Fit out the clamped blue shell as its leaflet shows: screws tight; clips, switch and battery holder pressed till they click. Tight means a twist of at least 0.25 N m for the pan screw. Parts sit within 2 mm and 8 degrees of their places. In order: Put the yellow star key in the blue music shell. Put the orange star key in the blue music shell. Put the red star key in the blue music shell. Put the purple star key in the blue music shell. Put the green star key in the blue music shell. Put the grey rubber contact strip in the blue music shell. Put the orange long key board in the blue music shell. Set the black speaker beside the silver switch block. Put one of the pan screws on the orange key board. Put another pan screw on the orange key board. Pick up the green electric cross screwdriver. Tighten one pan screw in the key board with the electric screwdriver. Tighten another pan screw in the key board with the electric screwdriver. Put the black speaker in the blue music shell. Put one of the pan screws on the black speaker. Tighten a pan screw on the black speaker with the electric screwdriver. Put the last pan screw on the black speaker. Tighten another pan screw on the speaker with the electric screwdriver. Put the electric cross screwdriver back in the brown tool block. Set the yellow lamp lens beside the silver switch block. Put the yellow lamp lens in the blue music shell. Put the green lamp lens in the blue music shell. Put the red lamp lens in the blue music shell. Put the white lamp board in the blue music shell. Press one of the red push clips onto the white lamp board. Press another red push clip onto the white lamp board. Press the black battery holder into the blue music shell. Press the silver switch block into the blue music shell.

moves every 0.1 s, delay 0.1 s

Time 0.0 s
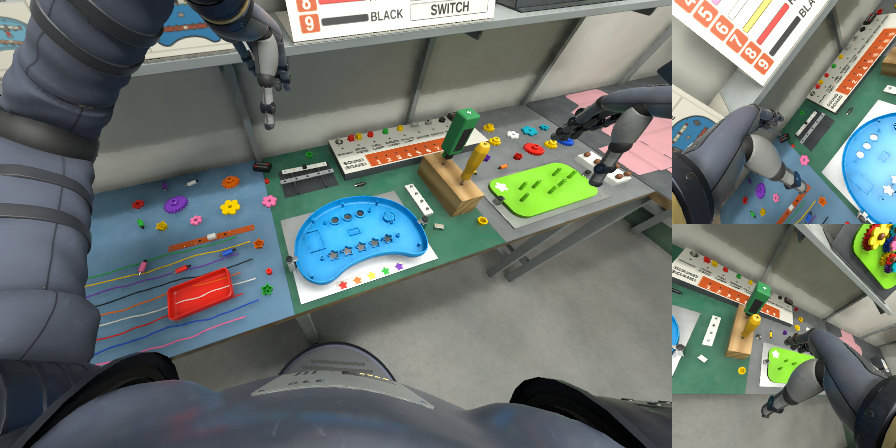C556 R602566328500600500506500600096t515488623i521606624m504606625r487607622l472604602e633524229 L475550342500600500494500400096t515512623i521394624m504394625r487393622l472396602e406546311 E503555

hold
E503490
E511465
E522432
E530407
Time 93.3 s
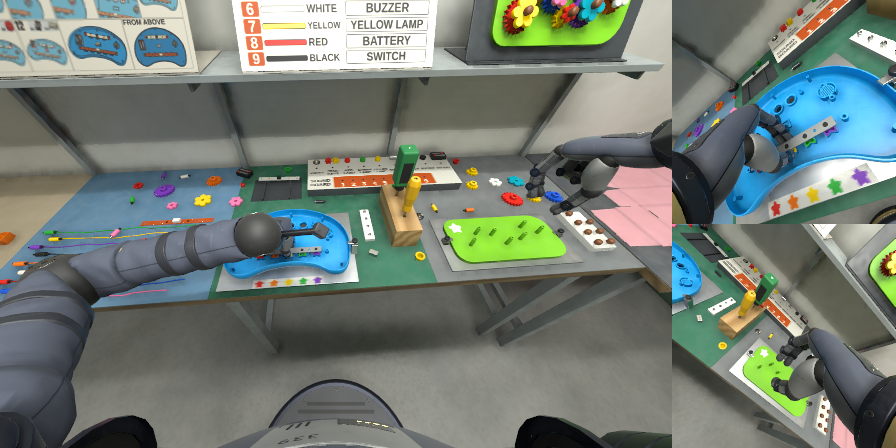C549 R589568320500600500476500597026t515526625i524567625m506567626r490540566l479539559e637551236 L468624333500600500511500401013t515467624i524440625m506439625r490459559l479459553e392586290 E500549

Lt500503500i500497500m500497500
Lt500504500i500496500m500496500
hold
Li500498500r500500502l500501501
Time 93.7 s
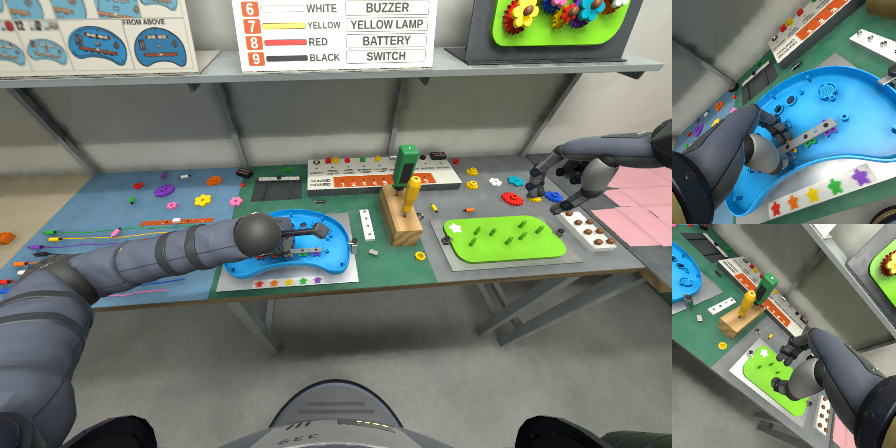C549 R589568320500600500476500597026t515526625i524567625m506567626r490540566l479539559e637551236 L468624333500600500511500401020t515471625i524436625m506436625r490459559l479459553e392586290 E500549

Ll500501504
L500496500i500499500l500501504
L500490500r500500502l500501504
L496482501
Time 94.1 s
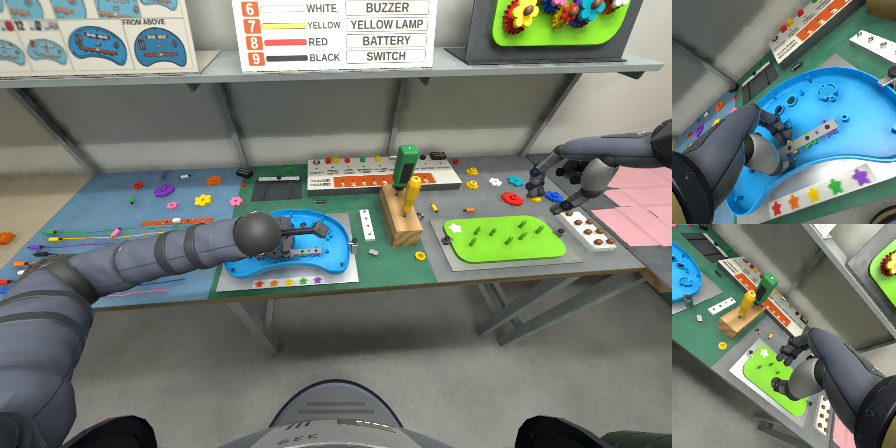C549 R589568320500600500476500597026t515526625i524567625m506567626r490540566l479539559e637551236 L468622333500600500511500401022t515472625i524435625m506435625r490459562l479460557e392585290 E500549

L489475503r500500502
L477475508r500500502l500500501e482480493
L464481513
L455489517r499500502
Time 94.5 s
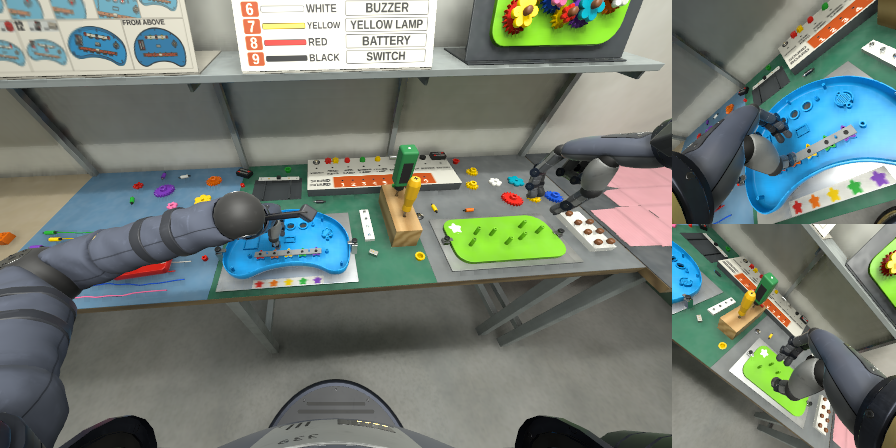C549 R589568320500600500476500597026t515526625i524567625m506567626r490540566l479539559e637551236 L461613335500600500511500401022t515472625i524435625m506435625r491459564l478461559e388580289 E500549

L452495518
L451500517500501500500
L451504516r500500501
L452505516
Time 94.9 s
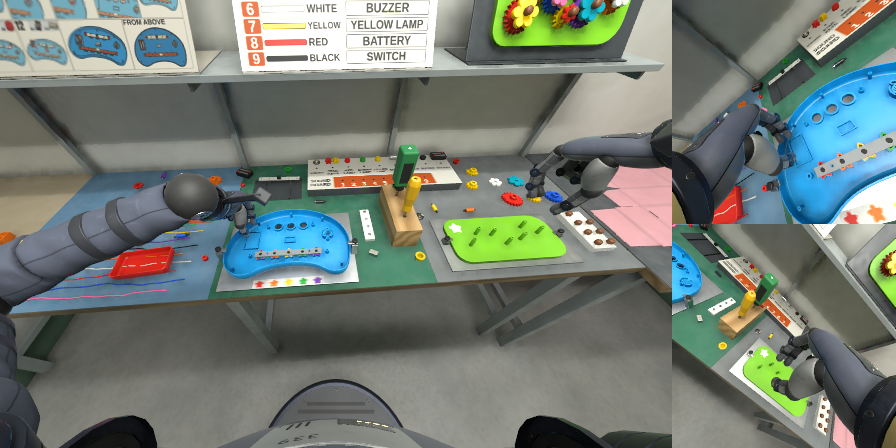C549 R589568320500600500476500597026t515526625i524567625m506567626r490540566l479539559e637551236 L438612343500600500510500400022t515472625i524435625m506435625r490459565l478461559e373573274 E500549

L453505515
L453504516
L452504517e489488481
L452504517
